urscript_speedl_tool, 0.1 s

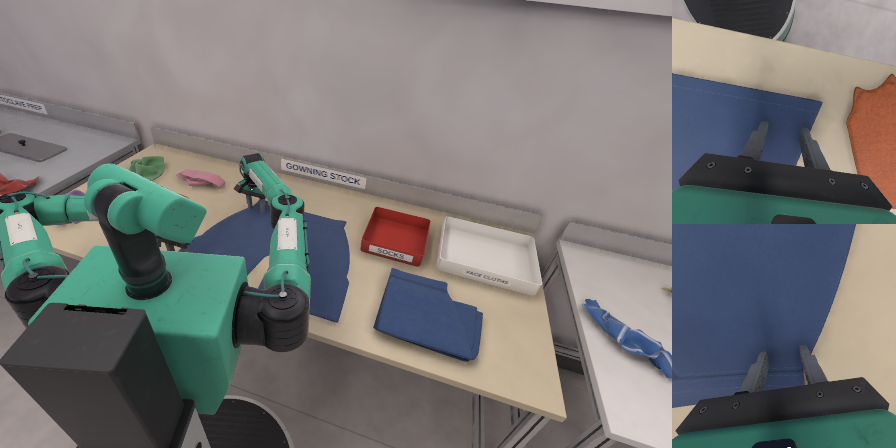R -270 885 1194, 0 100 0, -95 0 32, 46. L -478 882 886, 0 100 1, -95 0 31, 46. Base. Camera 901, 4 62 78, 100 -7 0

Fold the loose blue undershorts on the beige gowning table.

speedl(in_tool([0.000, -0.001, 0.005, 0.00, 0.00, 0.00]), a=5) # right
rq_move(149) # right
speedl(in_tool([0.002, 0.002, 0.007, 0.00, 0.00, 0.00]), a=5) # left
rq_move(148) # left
set_base([0.000, 0.000, 0.00])
